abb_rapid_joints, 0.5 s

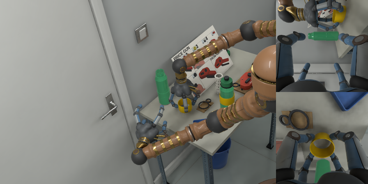R joints 21 66 -96 81 67 -81 19, 701 -9 45, 0 0 -100, 72 69 0, 74, tips 0 -47 179, 47 0 179, 0 47 179, -47 0 179. L joints -23 39 87 73 45 -116 -58, 745 218 127, 45 -89 0, -63 -32 -71, 149, tips 0 85 179, 85 0 179, 0 -84 178, -85 0 179. Torso joints 437. Base. Camera -222 1047 1363, 60 -48 -64, -73 -66 -19
T_ROB_R: MoveAbsJ [21.4,66.1,-95.6,81.1,66.7,-81.2,18.9], vmax, fine, tool0;
T_ROB_R: g_MoveTo 74.4;
T_ROB_R: Set_thumb [0.0,-46.6,178.7];
T_ROB_R: Set_index [47.5,0.2,178.7];
T_ROB_R: Set_middle [-0.2,47.4,178.5];
T_ROB_R: Set_ring [-46.6,0.2,178.7];
T_ROB_L: MoveAbsJ [-23.4,38.8,87.2,72.5,44.6,-116.1,-58.4], vmax, fine, tool0;
T_ROB_L: g_MoveTo 149.0;
T_ROB_L: Set_thumb [0.0,84.7,179.1];
T_ROB_L: Set_index [84.9,0.0,178.8];
T_ROB_L: Set_middle [0.0,-83.9,178.5];
T_ROB_L: Set_ring [-84.9,0.0,178.9];
Set_torso [437.0];
Set_base [0.0,0.0,0.0];

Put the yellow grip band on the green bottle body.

T_ROB_R: MoveAbsJ [21.9,67.6,-95.1,83.0,68.0,-82.5,19.8], vmax, fine, tool0;
T_ROB_R: g_MoveTo 59.9;
T_ROB_R: Set_thumb [0.0,-39.7,176.3];
T_ROB_R: Set_index [36.2,-0.1,175.3];
T_ROB_R: Set_middle [0.1,36.5,175.2];
T_ROB_R: Set_ring [-36.6,0.2,176.2];
T_ROB_L: MoveAbsJ [-23.4,38.7,87.2,72.3,44.5,-116.0,-58.5], vmax, fine, tool0;
T_ROB_L: g_MoveTo 149.1;
T_ROB_L: Set_thumb [0.0,85.0,178.4];
T_ROB_L: Set_index [84.9,0.0,178.4];
T_ROB_L: Set_middle [0.0,-84.3,178.4];
T_ROB_L: Set_ring [-84.7,0.0,178.6];
Set_torso [438.2];
